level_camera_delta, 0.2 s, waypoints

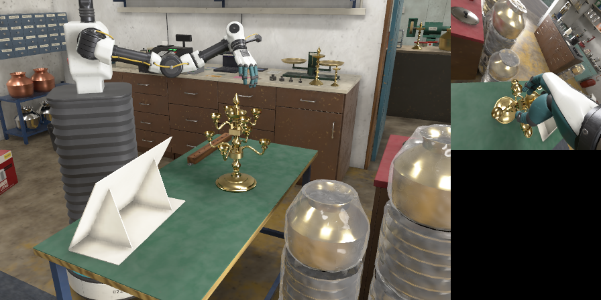R 95 328 1581, 0 100 0, 40 0 -92, 48, tips 15 15 125, 24 78 126, 6 78 125, -10 40 66, -22 39 60. Base. Camera 740, 0 37 93, 100 1 0

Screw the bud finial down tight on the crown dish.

R497494516500495500499t499499500i500500499r500500500l500500500 B500500500
